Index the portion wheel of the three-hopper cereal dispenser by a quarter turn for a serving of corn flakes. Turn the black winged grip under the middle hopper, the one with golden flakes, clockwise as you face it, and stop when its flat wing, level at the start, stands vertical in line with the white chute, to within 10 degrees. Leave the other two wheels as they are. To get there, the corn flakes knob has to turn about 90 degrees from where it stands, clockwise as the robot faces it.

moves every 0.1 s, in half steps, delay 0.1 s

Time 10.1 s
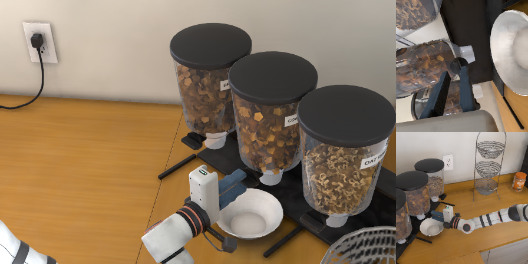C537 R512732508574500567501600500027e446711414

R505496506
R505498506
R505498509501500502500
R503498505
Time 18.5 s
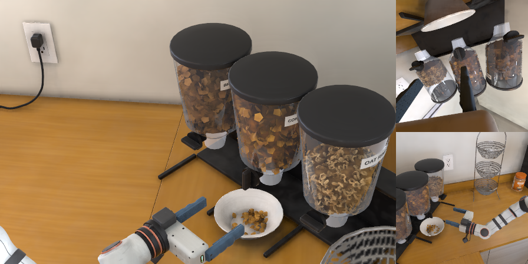C537 R493730493574500567433500574096e447703397

hold
hold
hold
hold
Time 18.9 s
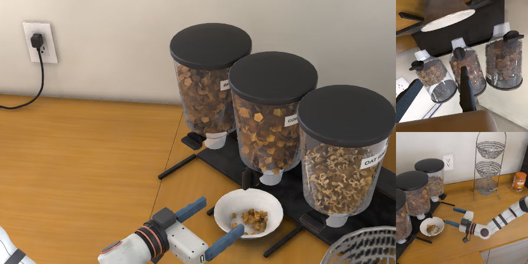C537 R493730493574500567433500574096e447703397

hold
hold
hold
hold
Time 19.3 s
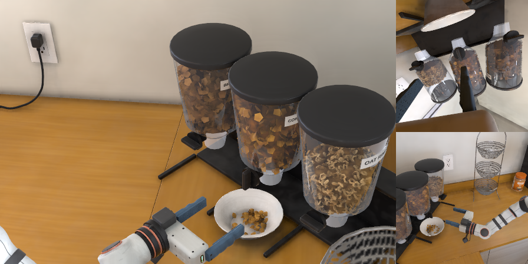C537 R493730493574500567433500574096e447703397

done
